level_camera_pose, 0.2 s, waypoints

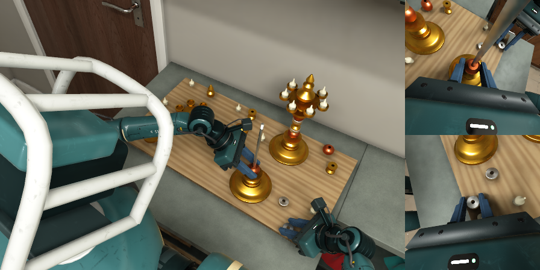R 230 898 412, -48 71 52, 73 0 68, 29. L 141 828 552, 68 70 -21, -29 0 -96, 34. Base. Camera 927, 0 78 63, 100 0 0
R557724353452571552573500568029 L535707388568570479471500404034 B500500500

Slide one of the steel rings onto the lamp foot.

R557720353452571552573500568017 L535707388568570479471500404045 B500501500
